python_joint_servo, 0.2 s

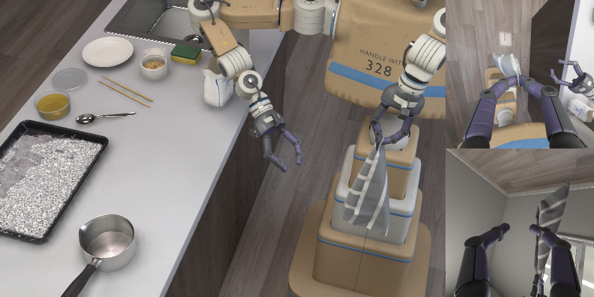R joints 89 82 -104 132 -20 -5 -21, 398 -231 1053, 54 65 -53, -82 54 -18, 34, tips 0 -26 146, 0 25 146. L joints 149 -6 -128 83 -30 50 -66, 408 -18 1215, 17 -24 -96, 5 -97 25, 0, tips 0 4 147, 0 -8 146. Torso joints 553. Camera 1513 -12 2239, -66 -24 -71, -32 95 -2
right.servo_j([1.561, 1.432, -1.812, 2.309, -0.357, -0.082, -0.374])
right.gripper.move(0.034)
right.move_thumb(0.000, -0.026, 0.146)
right.move_index(0.000, 0.025, 0.146)
left.servo_j([2.600, -0.106, -2.227, 1.447, -0.518, 0.876, -1.157])
left.gripper.move(0.000)
left.move_thumb(0.000, 0.004, 0.147)
left.move_index(0.000, -0.008, 0.146)
torso.move(0.553)

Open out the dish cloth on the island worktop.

left.servo_j([2.600, -0.106, -2.227, 1.447, -0.518, 0.876, -1.158])
left.move_thumb(0.000, -0.030, 0.122)
left.move_index(0.000, 0.035, 0.113)
